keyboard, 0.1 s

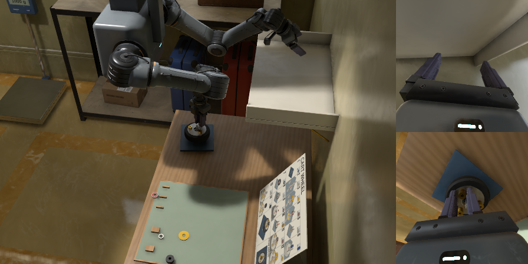R -12 1374 1517, 0 100 0, 70 0 -71, 25. L 425 997 1600, 65 71 27, -5 -31 95, 94. Base. Camera 1459, -1 69 73, 100 2 0

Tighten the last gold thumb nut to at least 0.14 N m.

R> x25
